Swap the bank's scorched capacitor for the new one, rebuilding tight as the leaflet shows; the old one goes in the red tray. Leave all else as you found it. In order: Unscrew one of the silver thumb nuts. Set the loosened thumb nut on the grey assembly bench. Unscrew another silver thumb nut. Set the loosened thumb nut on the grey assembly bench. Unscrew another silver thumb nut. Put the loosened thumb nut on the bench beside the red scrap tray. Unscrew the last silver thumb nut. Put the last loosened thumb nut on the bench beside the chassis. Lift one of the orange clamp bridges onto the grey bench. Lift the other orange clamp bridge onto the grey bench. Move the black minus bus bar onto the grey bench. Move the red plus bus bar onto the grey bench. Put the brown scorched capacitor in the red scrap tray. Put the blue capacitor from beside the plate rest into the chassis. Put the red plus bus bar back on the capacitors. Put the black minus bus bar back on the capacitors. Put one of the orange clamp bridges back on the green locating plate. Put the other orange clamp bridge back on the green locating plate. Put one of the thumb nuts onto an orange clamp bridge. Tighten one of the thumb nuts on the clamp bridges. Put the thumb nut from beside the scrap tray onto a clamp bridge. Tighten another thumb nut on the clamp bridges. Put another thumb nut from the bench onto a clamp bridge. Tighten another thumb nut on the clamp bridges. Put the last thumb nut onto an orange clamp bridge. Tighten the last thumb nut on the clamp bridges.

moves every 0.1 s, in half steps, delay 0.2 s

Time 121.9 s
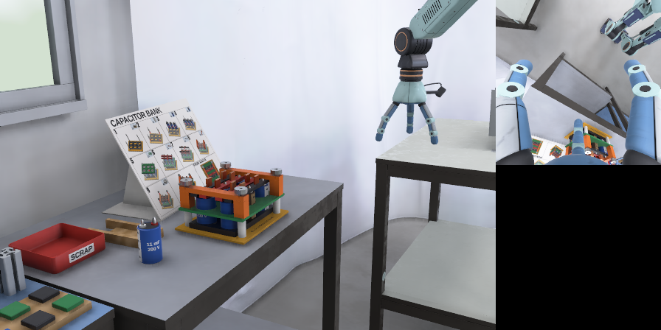C516 R609582592500600500464500407142t500418647i571541647m429541647e636476522

hold
B502501499
B506505498
B513511496
B519516494
B525520493
B530524491
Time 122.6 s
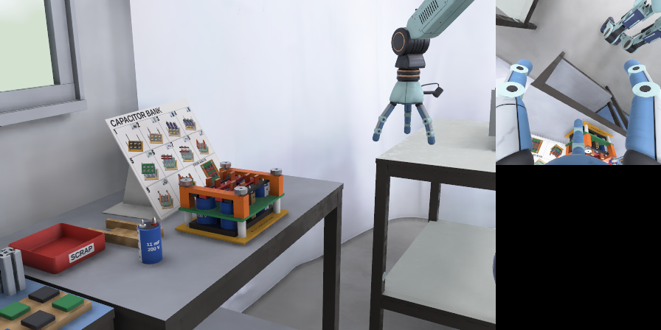C516 R605582591500600500463500407142t500418647i571541647m429541647e633476521

B535528489
B538531488
B541533488
B543534487
B544535487
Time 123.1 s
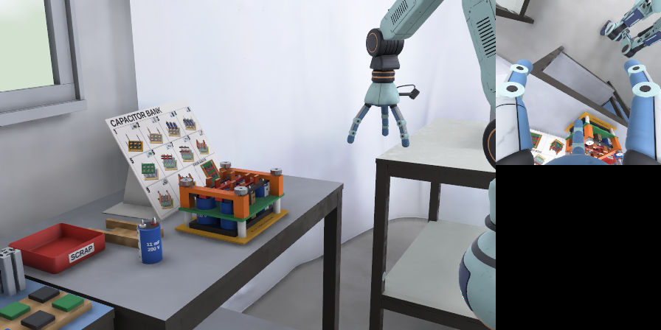C516 R586582586500600500459500409142t500418647i571541647m429541647e613476515

B544535486
B543535486
B541533487
B539531488
B536529489
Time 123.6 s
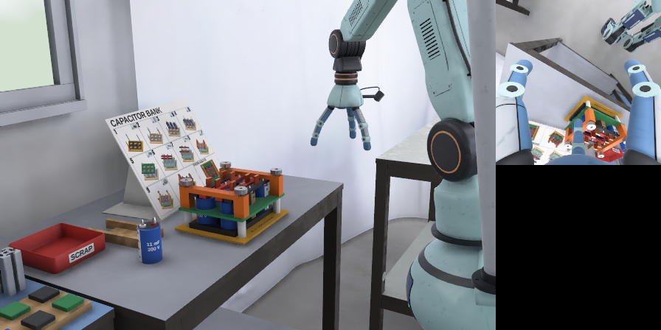C516 R561582580500600500455500411142t500418647i571541647m429541647e584476508

B532526491
B526521493
B520516494
B513511495
B508506497
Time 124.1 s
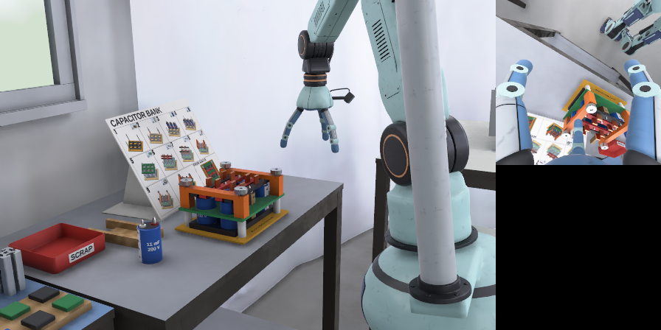C516 R542582577501600500451500413142t500418647i571541647m429541647e561476504

hold
hold
hold
hold
hold
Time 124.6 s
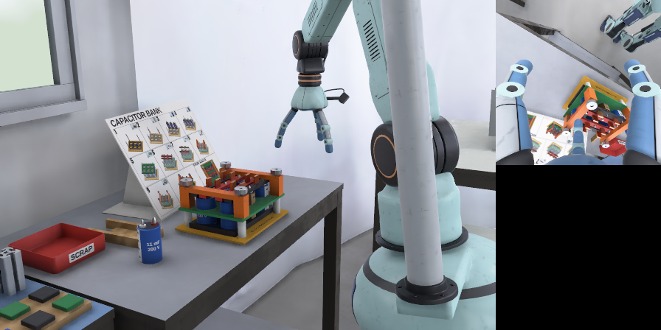C516 R540582577500600500451500413142t500418647i571541647m429541647e557476504

hold
hold
R492504497500516500500t500503500i497498500m503498500
R483506494500536500500t500512500i490494500m510494500
R480506491500566500500i490494500m510494500
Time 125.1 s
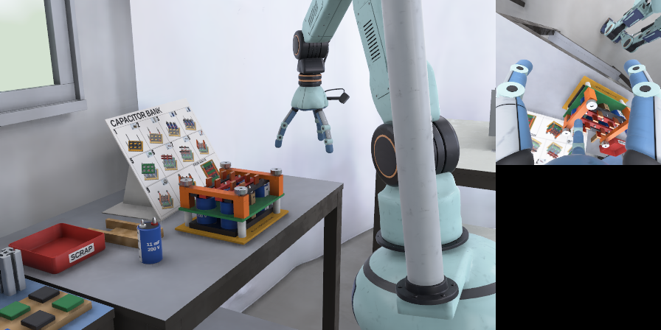C516 R539582577500600500449500414142t500418647i571541647m429541647e557476504

R482506491500592500500t500510499i491495499m509495499
R483506494500606500500t500507499i491495499m509495499
R485506495500610500500t500506500i490495500m510495500
R485506495500612500500t500505500i489494500m511494500
R485506495500612500500t500506500i489494500m511494500
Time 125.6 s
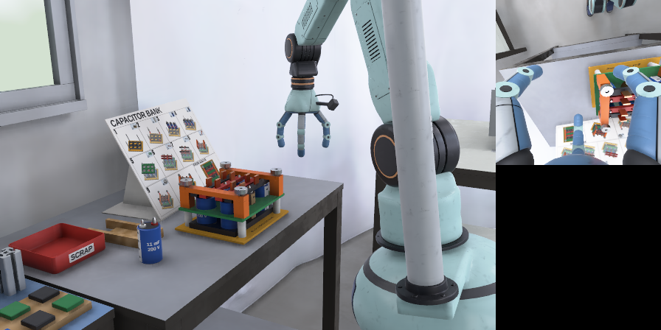C516 R534584575501600500403501474113t500434646i556532646m444532646e555477503

R485506495500612500500t500507500i490494500m510494500
R487504493500612500500t500508500i490494500m510494500
R487504493499610502500t500509500i490494500m510494500
R485506495499612502500t500509500i490494500m510494500
R485506495500610500500t500509500i490494500m510494500
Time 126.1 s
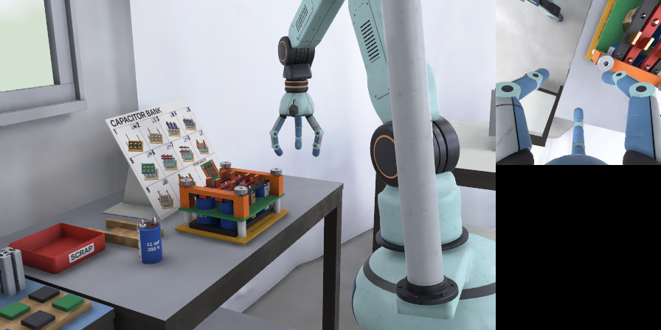C516 R530585573501600500431501572083t500444646i540523647m460523647e554477503

R485504495500612500500t500512500i490494500m510494500
R487504493500612500500t500512500i496497500m504497500
R487506493500610500500t500512500i496498500m504497500
R487506495500610500500t500512500i497498500m503498500
R485506495500612500500t500503499i493496498m507496498
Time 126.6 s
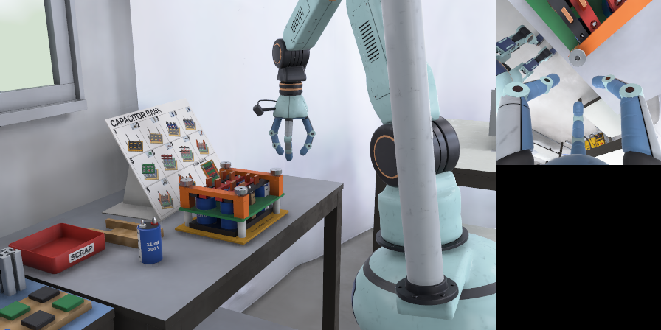C516 R527586571501600500530500596053t500461646i528516647m472516647e553477504

R485504495500612500500t500514495i478487491m522488491
R486504493500612500500t500505499i495497498m505497498
R487506493500610500500t500514496i487493494m513493494
R487506495500612500500t500496503i512507505m488507505
R483506494500610500500
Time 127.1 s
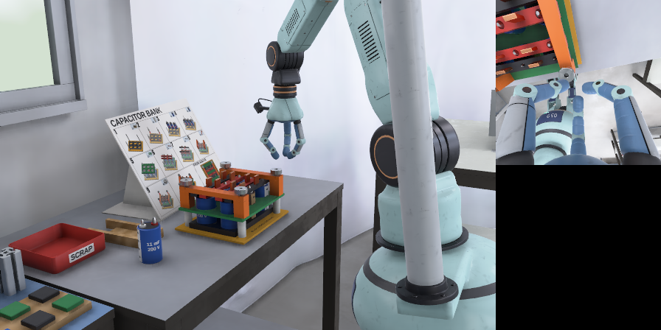C516 R523588570500600499598500521022t500475644i514508642m485508642e552477504

R482506491500604500500m488507505
R482506491500576500500
R481506493500548500500
R489504496502524501500
R496502499
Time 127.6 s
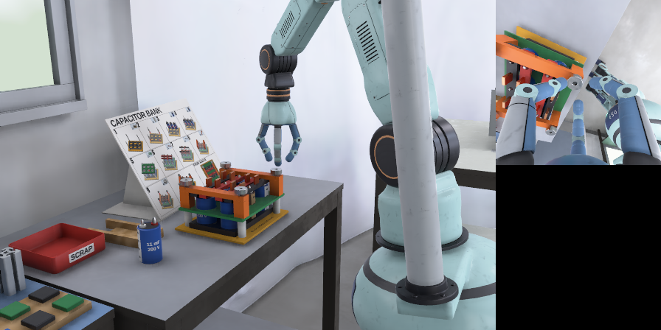C516 R518590568500600500578500438041t500472647i525514647m475514647e550478504

hold
hold
R500504500498510499500
R499510502498522499500
R499518502500520500500
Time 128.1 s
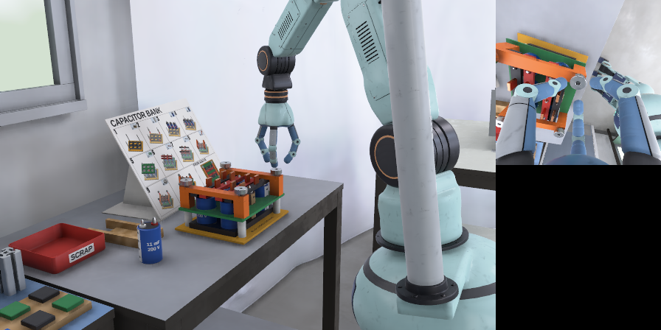C516 R517590567500600500573500432041t500471647i525514647m475514647e550478504

R500524500500514500500
R500526500500508500500
R500522500t500505500i495497500m505497500
R500514500
R500506500t500505500i495497500m505497500
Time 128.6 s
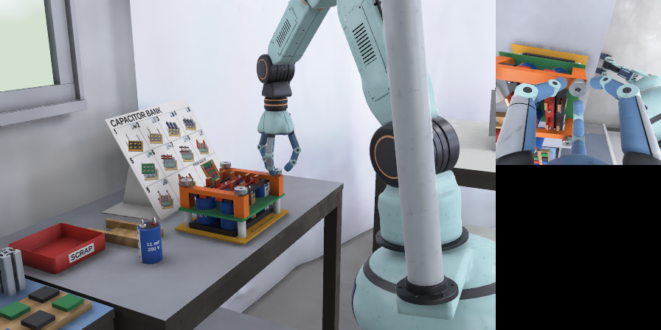C516 R517596567500600500563500422041t500472647i525514647m475514647e548480507

R500502500t500505500i495497500m505497500
Rt500505500i495497500m505497500
Rt500501500i495497500m505497500
Rt500501499i498499499m501499499
Rt500509496i489493494m511494494
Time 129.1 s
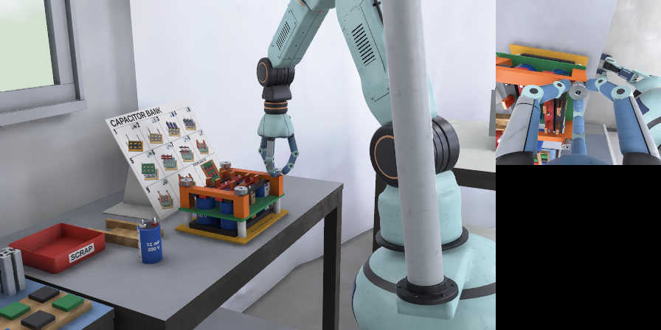C516 R517597567500600500563500422026t500478647i519511648m482510647e548480508

Rt500518492i479488488m520489488
R498500499500492500500t500523488i473485482m527485482
R500500500500450500500t500522489m526485483
R500500500500406500500m525485483
R500498500499386502500i474484483
R498498499499382502500
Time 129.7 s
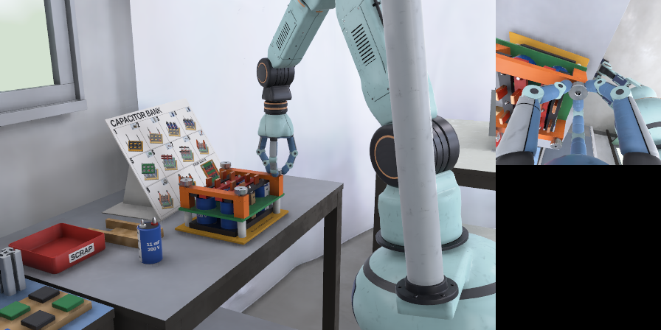C516 R517597568500600500581500441022t500480646i517510646m484509646e548480508

R498498499502382501500
R498498499502382501500
R498498499500382500500
R498498499500384500500t500520490i475482483m526486483
R498498499500382500500
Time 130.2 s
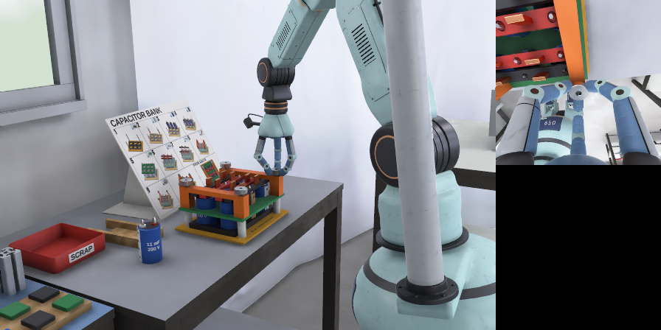C516 R517597568500600500588500548022t500481646i516511646m483509646e548480508

R499498497500382500500
R498498499500382500500
R498498499500384500500
R499498497500382500500
R499498497500382500500
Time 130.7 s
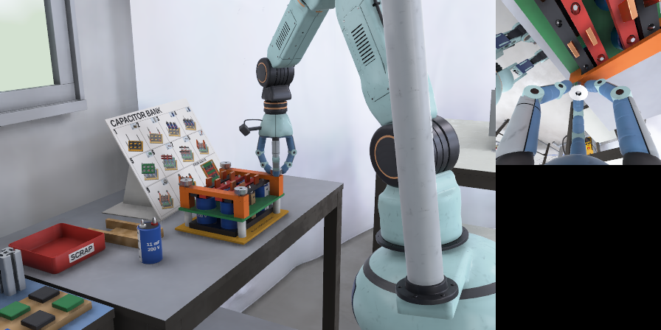C516 R517597568501600500495500600022t500481646i517510646m483509646e548480508

R499498497500382500500
R499498497500380500500
R499498497500382500500
R499498497500384500500
R501498498500382500500
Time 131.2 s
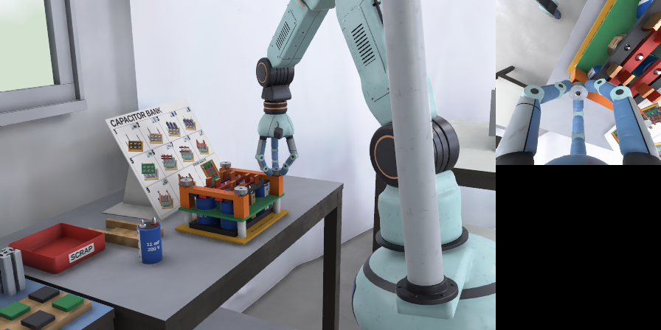C516 R517597568501600500408500538022t500480646i516510646m483509646e548480507

R501498498500382500500
R501498498500384500500
R501498498500384500500
R501498498500382500500
R501498498500382500500t500516492i481486488m521490488
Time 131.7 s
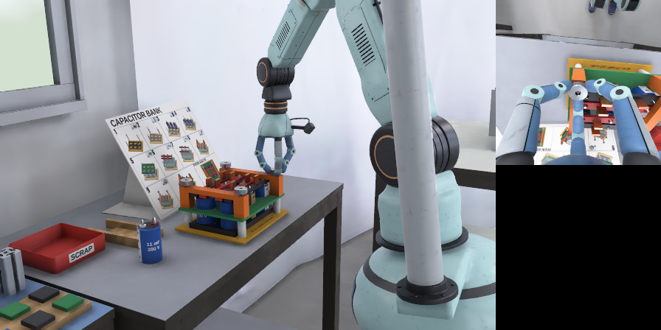C516 R517597568500600500425500434022t500480646i516510646m483509646e548480507

R500498500500380500500t500506498i493495497m507496497
R500498500500390500500t500499500i501501500m499500500
R500500500500432500500t500497500i502502500m497502500
R500500500t500495500i504502500m496503500
Rt500494500i506502500m495504500
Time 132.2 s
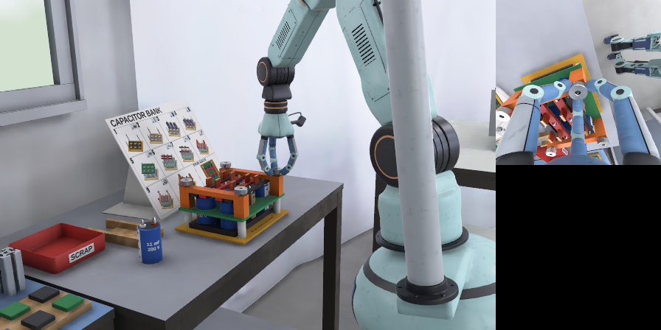C516 R517597568500600500520500402026t500478647i518511647m482509647e548480508

R500500500502500501500t500496500m496503500
Rt500499500i503501500
R500500500500500500500
R500500500500508500500
R500500500500550500500
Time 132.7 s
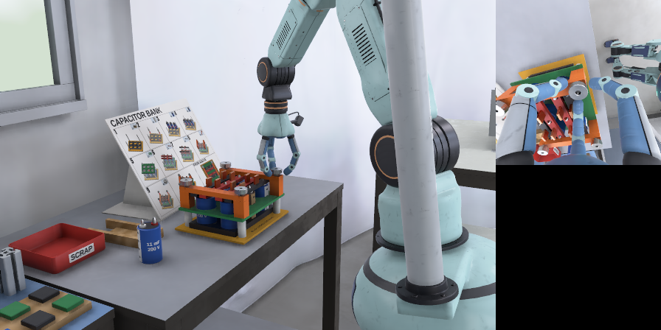C516 R517597568500600500525500403038t500473647i523514647m477513646e548480507

R500500500498594499500
R500500500498614499500
R500500500500618500500
R500500500500616500500
R500500500500618500500
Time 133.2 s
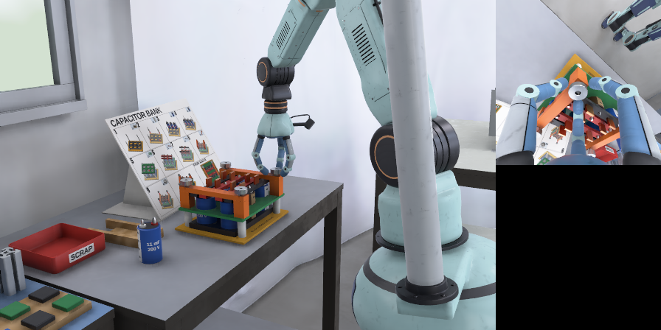C516 R517597568500600500456500410038t500473647i524514647m476513646e548480508

R500500500500620500500
R500500500500618500500
R500500500500618500500
R500500500499618502500
R498500499499618502500
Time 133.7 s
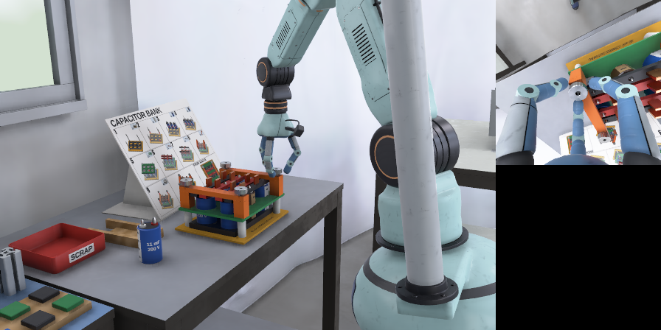C516 R517597568500600501400500501038t500473647i524514647m476513646e548480507

R500500500498616499500
R500500500498616499500
R500500500500618500500
R500500500500618500500
R500500500500618500500
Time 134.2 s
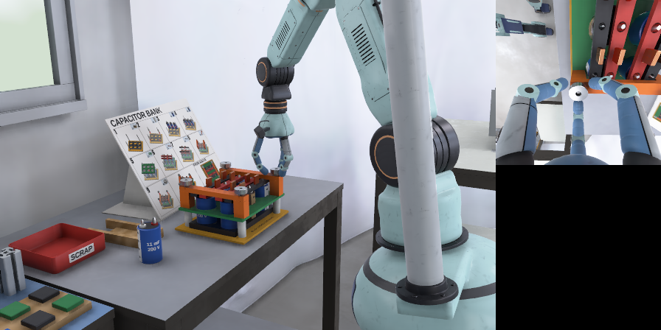C516 R517597567500600500458500591038t500473647i524514647m476513646e548480508

R500500500500618500500
R500500500500618500500
R500500500500618500500
R500500500500620500500
R500500500500618500500
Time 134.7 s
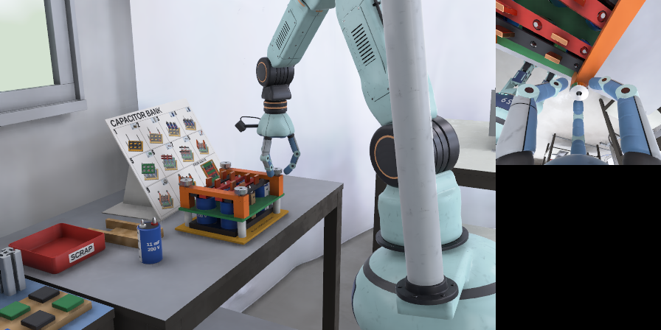C516 R517597567500600500563500577038t500473647i524514647m476513646e548480508

R500500500500618500500
R500500500500618500500
R500500500500618500500t500505500i495497500m504498500
R500500500500616500500
R500500500500610500500t500505500i495497500m504498500
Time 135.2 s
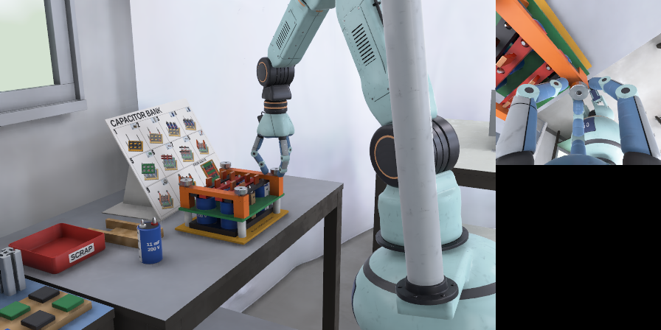C516 R517597567500600500597500476038t500473647i524514647m477513646e548480508

R500500500500568500500t500505500i495497500m504498500
R500500500500524500500t500505500i499500500m504498500
Rt500500499i499500499m504498500
R501500498t500502499i496499499m501499500
R501500498500490500500t500510496i486492494m510494495
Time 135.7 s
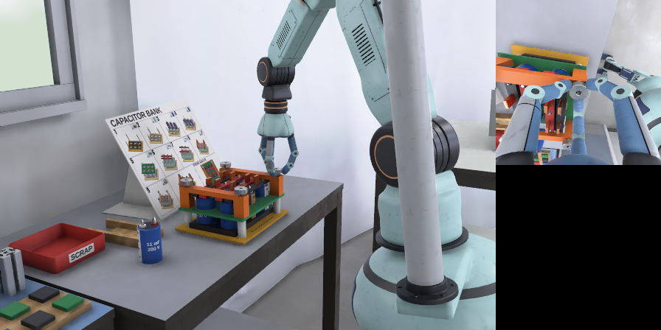C516 R517597568499600500563500422026t500480647i520511648m482511647e548480507

R500500500500450500500t500517493i479488489m517490490
R500500500500406500500t500518492i479488488m518490489
R500500500500386500500t500519491i477486486m521489488
R501498498500382500500t500520490i475484484m523488486
R501498498502380501500t500522488i473483482m525486483
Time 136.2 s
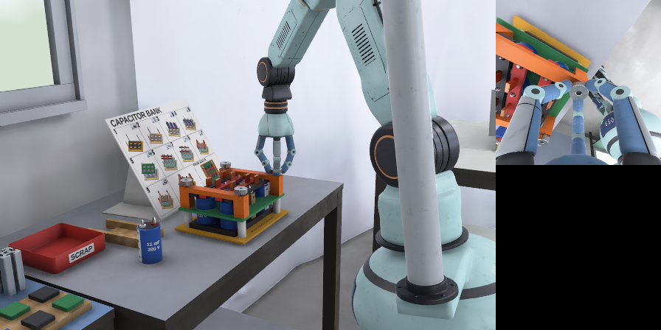C516 R517597568500600500592500460023t500481647i517511647m483509646e548480508

R500500500502380501500
R500498500500384500500i474482482
R500498500500382500500m525487484
R500498500500382500500
R500498500500382500500
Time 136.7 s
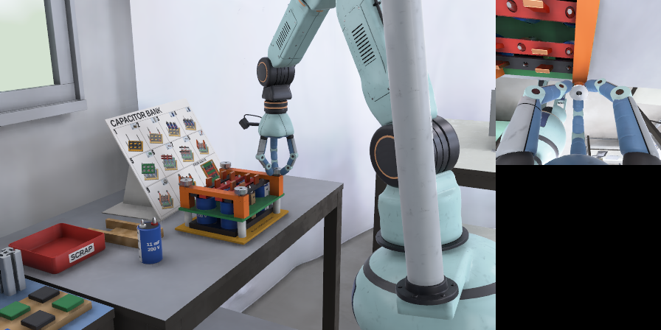C516 R517597567500600500575500566022t500481646i517511647m483509646e548480507

R498498499500382500500
R498498499502382501500
R498498499502382501500
R498498499500382500500
R498498499500382500500
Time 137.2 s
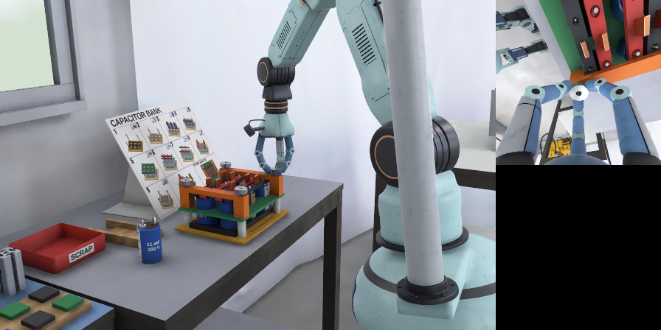C516 R517597568500600500473500596022t500481646i517510647m483510646e548480507

R498498499500384500500
R498498499500382500500
R498498499500382500500
R499498497502382501500
R499498497502380501500i475481482m526487483
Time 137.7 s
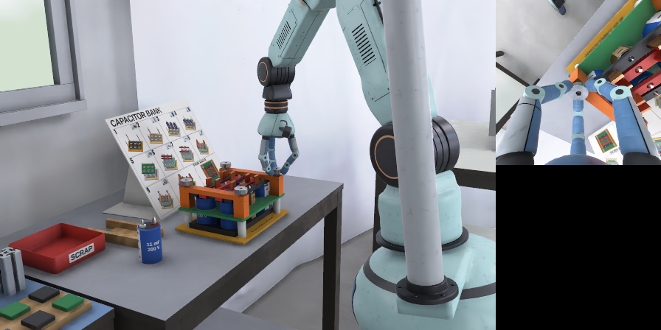C516 R517597568500600500402500518022t500481646i517510647m483509646e548480508

R499498497500382500500
R499498497500384500500
R499498497500382500500
R499498497502384501500t500517492i480486488m520490489
R499498497502384501500t500506498i493495497m507496497
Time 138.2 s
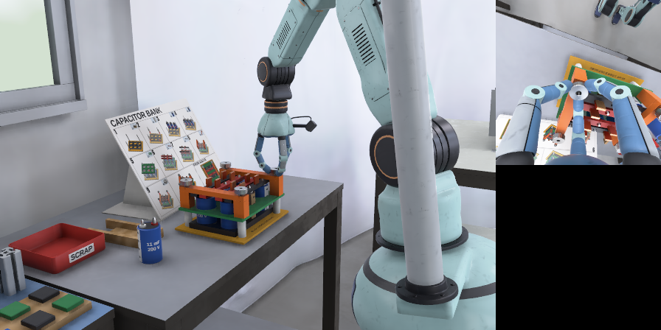C516 R517597568500600500442500418022t500481646i518509647m484510646e548480508

R501498498500390500500t500499500i501501500m499500500
R501500498500432500500t500497500i502502500m497502500
R501500498t500496500i504502500m496503500
Rt500494499i505503499m494504500
R500500500500500500500m496503500
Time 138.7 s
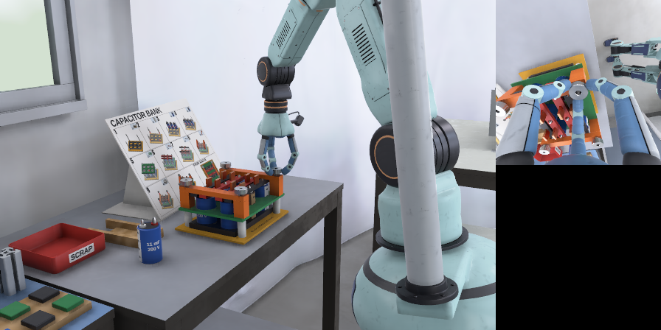C516 R517597567500600500524500403028t500478647i519511647m481510646e548480507

Ri502501500
R500500500500508500500t500499500
R500500500500550500500
R500500500500594500500t500501501
R500500500498614499500t500501500
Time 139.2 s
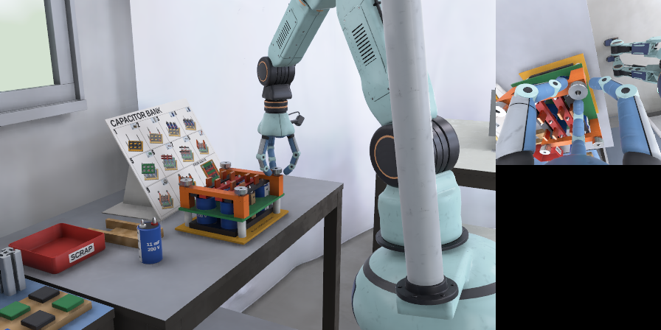C516 R517597567500600500517500401038t500472646i524513647m477514646e548480507

R500500500498618499500
R500500500500616500500
R500500500500618500500
R500500500498618499500
R500500500498616499500
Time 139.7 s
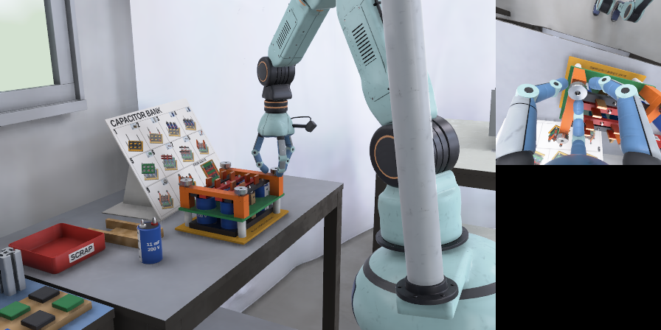C516 R517597567500600500421500439037t500473646i524513647m477514646e548480507

R500500500500618500500
R500500500500618500500
R500500500498618499500
R500500500498618499500
R500500500500618500500
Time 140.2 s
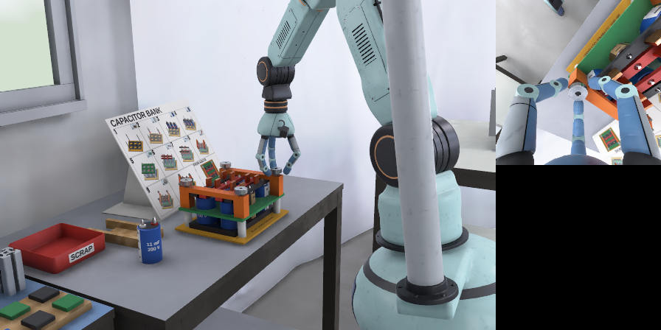C516 R517597567500600500410500544037t500473646i524513647m477514646e548480507

R500500500500618500500
R500500500499618502500
R499500502500618500500
R500500500500618500500
R500500500500618500500
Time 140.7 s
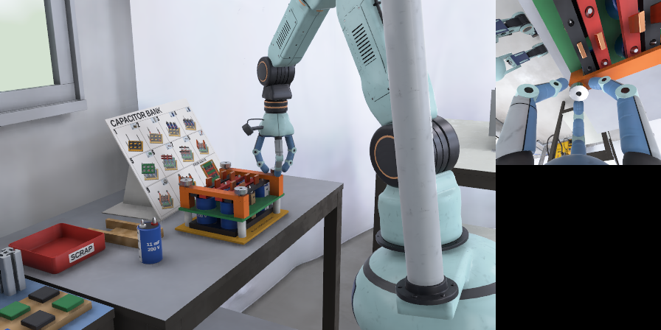C516 R517597567500600500502500600037t500473646i524513647m477514646e548480507

R500500500500618500500
R500500500498618499500
R500500500498616499500
R500500500500616500500
R500500500500616500500
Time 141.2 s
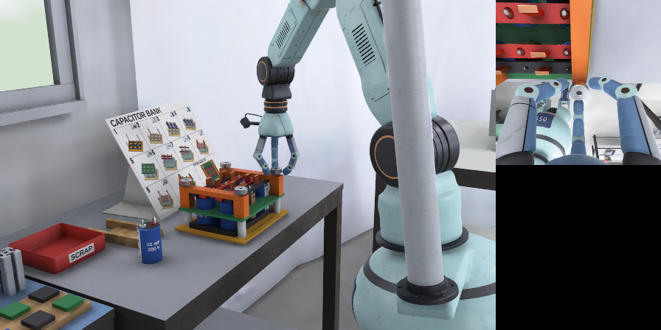C516 R517597567500600499591500541037t500473646i524513647m477514646e548480507

R500500500500618500500t500504500i495497499m503498500
R500500500500618500500
R500500500500608500500t500504501i495498500
R500500500500570500500t500504500i496498500m503498500
Rt500505500i501501500m503498500
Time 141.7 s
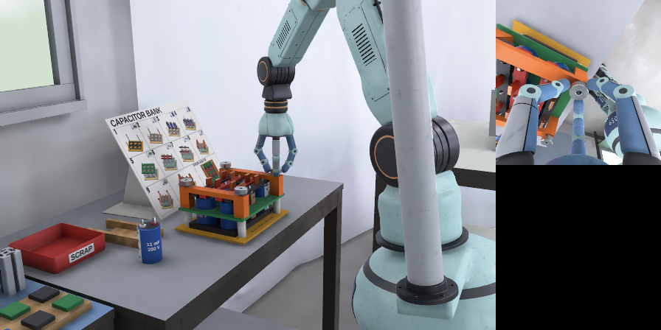C516 R517597568499600500578500437031t500477646i520511646m479512646e548480507

Rt500506500i501501500m503498501
Rt500500499m504498501
R501500498500492500500t500499499m502499500
R501500498500450500500t500510496i489494496m510494495
R500500500500406500500t500518493i481489491m517490490
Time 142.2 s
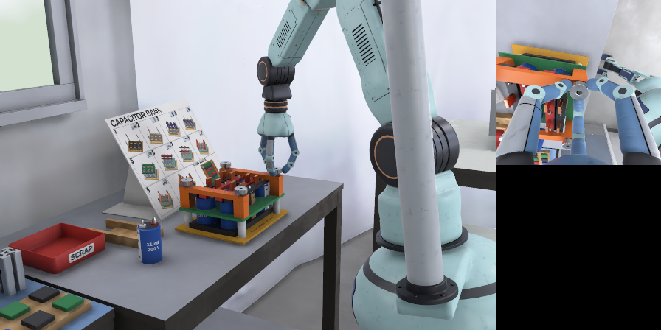C516 R517597568499600500564501423027t500479647i520512647m482510647e548480507

R500500500500386500500t500516493i484490491m515492491
R503500499502384501500t500517492i482488490m518490489
R503498499502382501500t500518491i480486488m520489487
R500498500500382500500t500520490i478485486m523487486
R500498500500382500500t500522489i476484484m524486484
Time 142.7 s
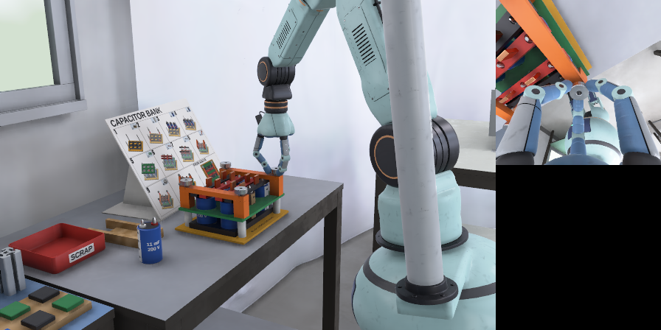C516 R517597567499600500600501505023t500481646i518511646m483509646e548480507

R500498500502382501500
R499498502502382501500
R499498502502382501500i476483484
R499498502500382500500
R497498501500384500500
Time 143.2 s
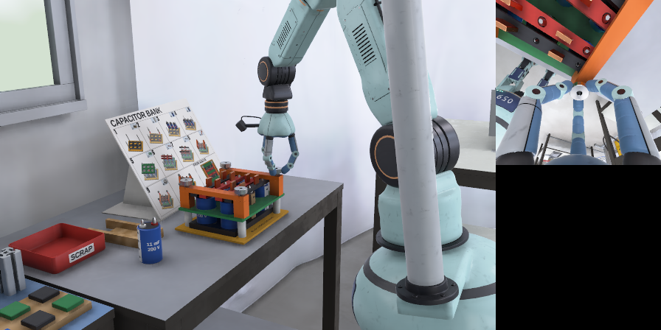C516 R517597567499600500539500592022t500482646i518511646m483509646e548480507

R497498501502382501500
R498498499502382501500
R498498499502380501500i477483484m526487483
R498498499502382501500
R496498499500384500500
